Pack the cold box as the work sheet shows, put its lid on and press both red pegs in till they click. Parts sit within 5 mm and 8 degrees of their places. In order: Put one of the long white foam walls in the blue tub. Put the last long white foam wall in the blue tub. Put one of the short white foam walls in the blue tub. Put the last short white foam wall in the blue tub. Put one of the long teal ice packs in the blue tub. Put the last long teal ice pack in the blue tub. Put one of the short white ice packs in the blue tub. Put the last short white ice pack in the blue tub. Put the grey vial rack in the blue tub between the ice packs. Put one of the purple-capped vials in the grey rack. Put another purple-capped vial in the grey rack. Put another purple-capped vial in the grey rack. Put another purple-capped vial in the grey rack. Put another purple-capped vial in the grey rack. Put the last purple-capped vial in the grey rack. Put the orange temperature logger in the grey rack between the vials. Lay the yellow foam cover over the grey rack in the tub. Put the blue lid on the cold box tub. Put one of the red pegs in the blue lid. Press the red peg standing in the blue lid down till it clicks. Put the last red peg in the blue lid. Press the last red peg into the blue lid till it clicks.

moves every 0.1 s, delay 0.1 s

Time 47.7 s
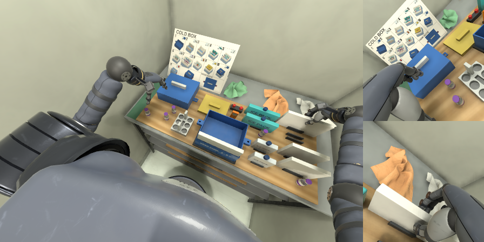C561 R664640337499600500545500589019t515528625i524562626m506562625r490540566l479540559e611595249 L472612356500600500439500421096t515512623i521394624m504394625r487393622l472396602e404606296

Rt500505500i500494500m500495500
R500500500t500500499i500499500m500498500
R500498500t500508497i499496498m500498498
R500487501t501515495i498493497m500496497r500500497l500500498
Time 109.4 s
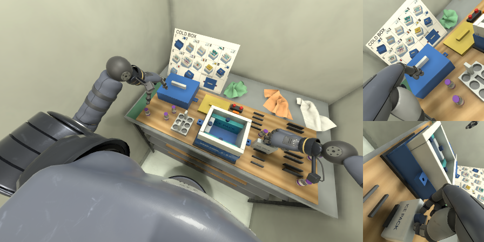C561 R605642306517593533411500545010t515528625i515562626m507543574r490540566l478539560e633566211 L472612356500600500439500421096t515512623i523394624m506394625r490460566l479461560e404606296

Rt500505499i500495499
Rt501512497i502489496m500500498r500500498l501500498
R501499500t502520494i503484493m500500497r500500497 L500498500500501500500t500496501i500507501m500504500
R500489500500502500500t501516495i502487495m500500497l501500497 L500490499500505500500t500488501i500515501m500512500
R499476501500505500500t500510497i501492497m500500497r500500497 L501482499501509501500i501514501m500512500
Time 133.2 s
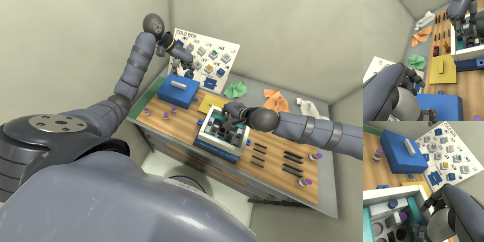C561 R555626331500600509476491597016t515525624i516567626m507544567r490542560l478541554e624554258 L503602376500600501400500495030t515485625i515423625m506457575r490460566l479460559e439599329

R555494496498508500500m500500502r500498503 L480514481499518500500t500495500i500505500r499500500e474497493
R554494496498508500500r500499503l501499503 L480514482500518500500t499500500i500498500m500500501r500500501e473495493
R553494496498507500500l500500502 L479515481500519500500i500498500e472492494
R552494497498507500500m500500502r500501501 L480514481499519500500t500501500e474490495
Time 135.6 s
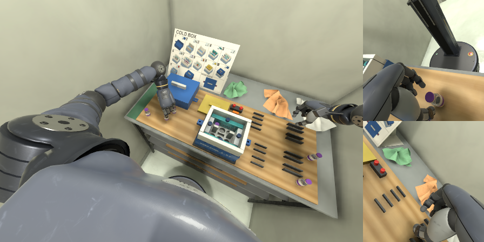C561 R627618325500600501512499599015t515525624i516568626m507543574r490540566l478539560e635541227 L479647355499600500469500595024t515480624i515426625m506457574r490460566l479461560e418592327

L501509499t500496500i500504500
Lt500496500i500504500
Lt500496500i500504500
Lt500496500i500504500
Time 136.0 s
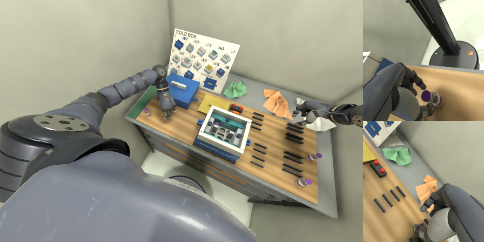C561 R627618325500600501512499599015t515525624i516568626m507543574r490540566l478539560e635541227 L479650354500600500469500595016t515474624i515431625m506457574r490460566l479461560e419594326

Lt500496500i500504500
L500500500t500496500i500505500
Lt500496500i500505500
Lt500496500i500505500
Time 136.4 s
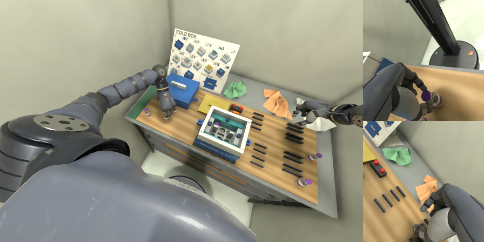C561 R627618325500600500512500599015t515525624i516568626m507543574r490540566l478539560e635541227 L479650354500600500469500595010t515470625i516435626m506457574r490460566l479461560e419594326

Lt500498499i500503499
R502501498t500497500i500504500 L500497500t501492497i501508497m500500498r500500498l500499498
R509506492499497500500t500492500i500508500 L500485500500496499500t501487496i502512496m500500497r500500497l501500497
R517512485498494501500 L501471499499491499500t501486496i502513496m500500497l501500497
R525517478498492501500 L505460497499487500500m500500497r500500497l501500497
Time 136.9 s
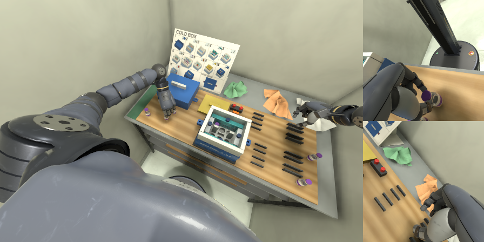C561 R629619324500600500510500600020t515522624i516571626m507543574r490540566l478539560e635541225 L479647354500600500467500594008t515469624i516437625m506456573r490460565l479461558e418593326

R531520474498490500500 L510455496499483500500m500500497r500500497
R534522472497489500500 L516458494499481499500m500500497r500500497l500500498
R534522472497489500500 L522464492499481499500m500500497r500500497l500500498
R533523473498488499500 L530471490498481499500
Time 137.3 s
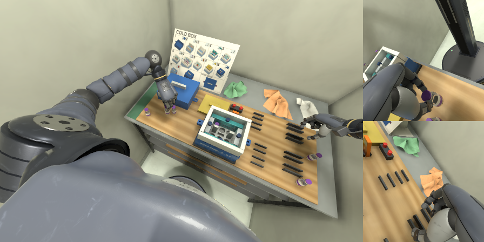C561 R641628313499600496496504600027t515518624i516575626m507543574r490540566l478539560e635547219 L483629353501600499445501583007t515469624i516437625m506456569r491460561l479461555e413589326

R533523474498488499500 L538476488498481499500m500500497r500499497l500499498
R534523474497489499500 L544480485499481499500
R533522475497489499500 L547483484499481499500m500500497
R527519479498491499500e499512507 L549485483499481499500r499499499l500499499
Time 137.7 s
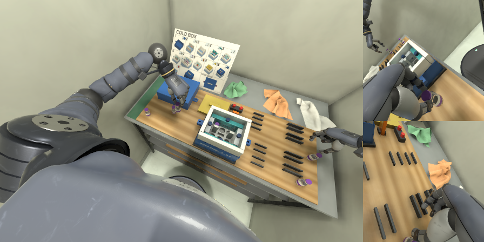C561 R656638301501600492479508597027t515518624i516575626m507543574r490540566l478539560e635554216 L499618347502600498423503564007t515469624i516437625m506456566r491460558l479460552e417590328

R519514485499493499500e499508507 L550487483499481498500
R510507492 L551487483500481498500m500499499l500499499
L551486483500481498500r500499499l500499499
L551485483500481498500
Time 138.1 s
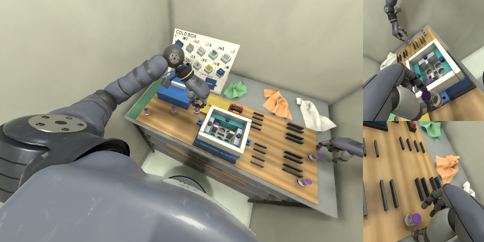C561 R665644294503599490469510595027t515518624i516575626m507543574r490540566l478539560e634558218 L521612340504600498408505540007t515469624i516437625m507456564r490459557l478459551e429594330

L550487483500481499500
L548489483500481498500
L545493483500481498500
L540499484500481498500
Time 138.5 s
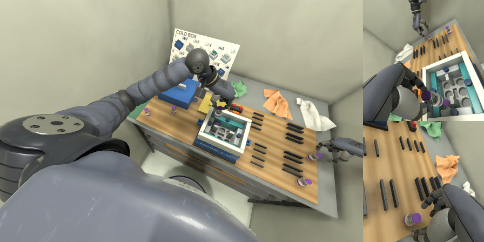C561 R665644294503599490469510595027t515518624i516575626m507543574r490540566l478539560e634558218 L544606332507600499401507512008t515469624i516437625m507455563r490458556l478458551e447597332

L535505487500481499500
L527515490500481499500
R500500500 L520524493501481499500
L512528496501484499500
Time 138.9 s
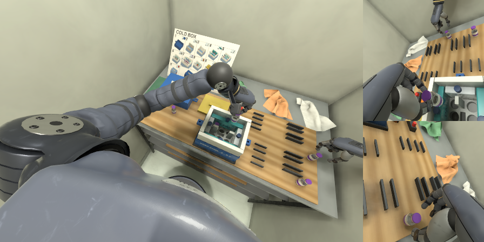C561 R665644294503599490469510595027t515518624i516575626m507543574r490540566l478539560e634558219 L559608326509600500402509483008t515469624i516437625m507455563r490458556l478458551e462601329

L505526498501489499500
L501516499501494499500
L499506500
Lt500489497i501510497r500499499
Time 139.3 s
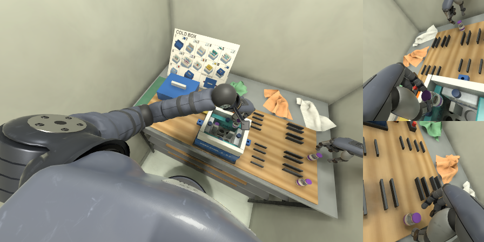C561 R665644294503599490469510595027t515518624i516575626m507543574r490540566l478539560e635558219 L563618325510599503407511466008t515469624i516437625m507455563r490458556l478458551e463607322

Lt500493498i500506498
R500502500 L500501500t500495499i500505499r500499500l500500501
R500510501 L500509501499500500500i501505499m500500501r500500501
R500517502 L500519502499500499500r500500502
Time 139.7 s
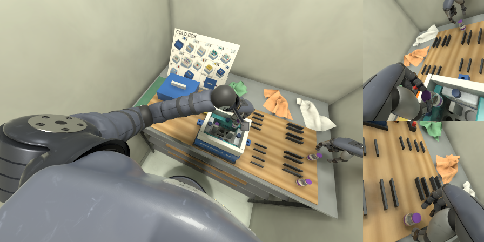C561 R665644294503599490469510595027t515518624i516575626m507543574r490540566l478539560e634559219 L563619325510599504407511466008t515469624i515436625m507455563r490457556l478458551e463607322

R500513501 L500529502m500500502l501501501
L500534501
L500532500
L500527500
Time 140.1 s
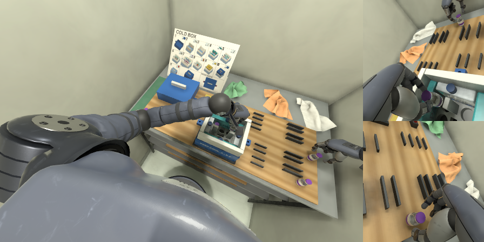C561 R665649294503599490469510595027t515518624i516575626m507543574r490540566l478539560e634562221 L563630325511599502407511466008t515469624i515436625m507455565r490457558l478459552e459611319

L500519500
L500512501
L499506500
L498504500
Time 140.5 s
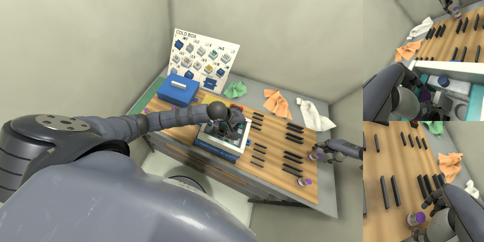C561 R665649294503599490469510595027t515518624i516575626m507543574r490540566l478539560e634562221 L563639326511599503407511466008t515469624i515436625m507455565r490457558l479459552e457613316

L498503499
L499504499
L500505500
L501507500
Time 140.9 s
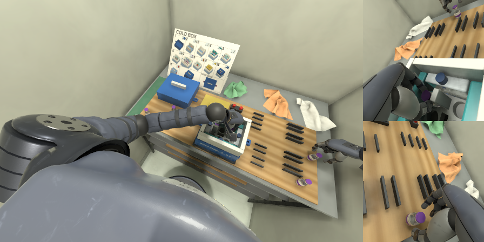C561 R665649294503599490469510595027t515518624i516575626m507543574r490540566l478539560e634562221 L563641326511599503407511466008t515469624i515436625m507455565r490457558l479459552e456614315

L501507499
L501506499
hold
L500501500
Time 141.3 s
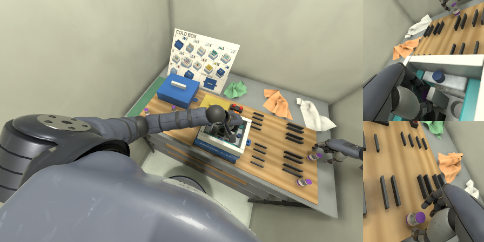C561 R665649294503599490469510595027t515518624i516575626m507543574r490540566l478539560e634562221 L563644325511599503407511466008t515469624i515436625m507455565r490457558l479459552e456614314

hold
hold
R500501501t500506500i499495500 Lt500496499i500504499
R500502502i499494500 L499499500t500499500i500501500
Rt500506500i500494500 Lt500501500i500499500
